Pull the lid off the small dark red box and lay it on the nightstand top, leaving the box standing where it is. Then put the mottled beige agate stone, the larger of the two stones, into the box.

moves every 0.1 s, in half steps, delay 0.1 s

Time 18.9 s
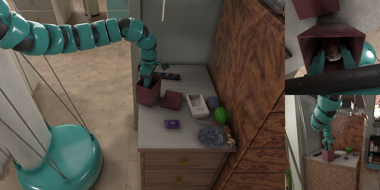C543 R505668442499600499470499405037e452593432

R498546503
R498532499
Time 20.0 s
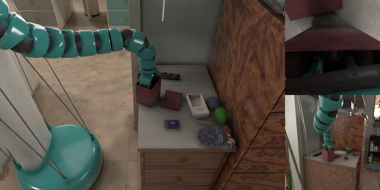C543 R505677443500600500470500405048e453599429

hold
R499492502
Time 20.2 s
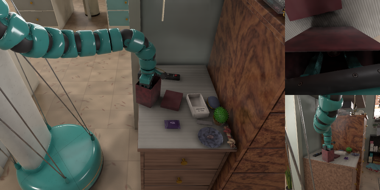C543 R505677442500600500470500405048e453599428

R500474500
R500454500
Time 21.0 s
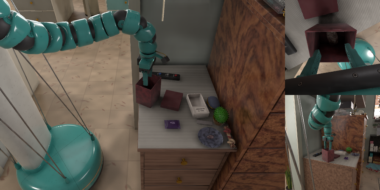C543 R505654442501600501470501405069e450589436

R499444502497500501522
R496462502
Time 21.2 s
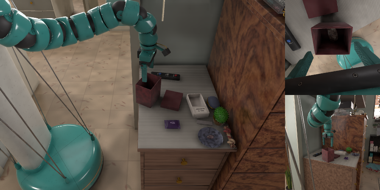C543 R505646442500600500470501405108e450583437

R499480502
R499492502500500500500
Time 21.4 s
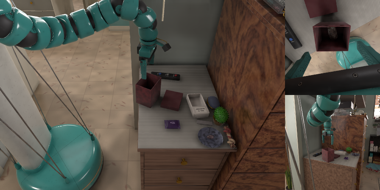C543 R505642442500600500470500405110e450581439

hold
hold
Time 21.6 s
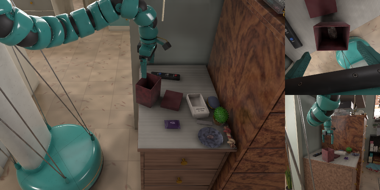C543 R505641442500600500470500405110e450581439

hold
hold
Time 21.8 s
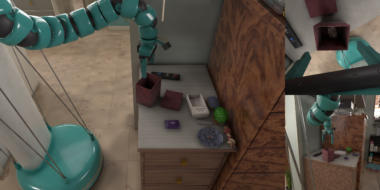C543 R505641442500600500470500405110e450581439

hold
hold
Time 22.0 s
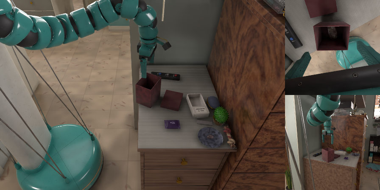C543 R505641442500600500470500405110e450581439

hold
hold
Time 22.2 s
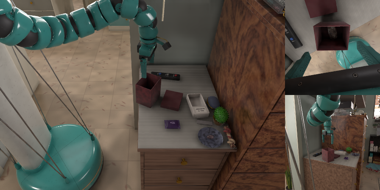C543 R505641442500600500470500405110e450581439

done
